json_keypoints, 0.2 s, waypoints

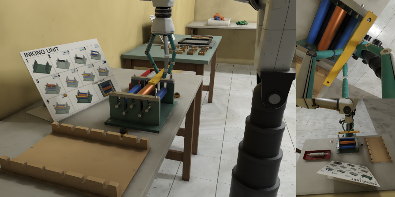R 376 -90 190, 0 0 -100, -100 6 0, 46, tips 0 -13 198, 32 18 200, -33 17 200. Camera 179 836 457, 24 -90 -37, -97 -26 0
{"arm": {"points": [375.7, -90.5, 310.3, 408.9, -92.1, 190.4, 343.2, -88.4, 190.2], "thumb": [0.0, -13.3, 198.2], "index": [32.2, 18.3, 199.8], "middle": [-33.2, 17.4, 199.9]}}

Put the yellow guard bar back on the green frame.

{"arm": {"points": [370.3, -107.3, 301.6, 395.9, -109.0, 181.6, 344.7, -106.2, 181.6], "thumb": [0.0, 3.3, 192.5], "index": [24.2, 4.7, 197.0], "middle": [-24.9, 2.8, 197.0]}}
